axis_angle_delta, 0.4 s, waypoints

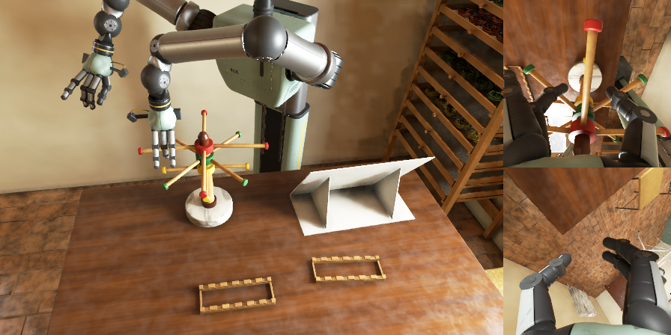R 537 -295 403, 50 0 -87, 82 31 47, 48, tips 0 -34 145, 23 32 146, 0 31 147, -23 102 129. L 479 -51 308, 0 0 -100, -75 -66 0, 59, tips 0 39 145, 23 -100 131, 0 -37 147, -23 -100 132. Base. Camera 1044 662 1036, -60 -42 -68, -59 81 2

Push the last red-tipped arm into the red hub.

right position: 0.0 0.0 0.0; rotation: -0.99 0.16 0.04 0.1; gripper: 4.8; thumb: 0.0 0.0 0.0; index: 0.0 0.0 0.1; middle: 0.0 0.0 0.0; ring: 0.0 0.0 0.0
left position: 0.0 0.0 1.5; gripper: 6.0; thumb: 0.0 0.0 0.0; index: 0.0 -0.3 -0.3; middle: 0.0 -0.1 0.0; ring: 0.0 -0.3 -0.3
base: 0.0 0.0 0.0
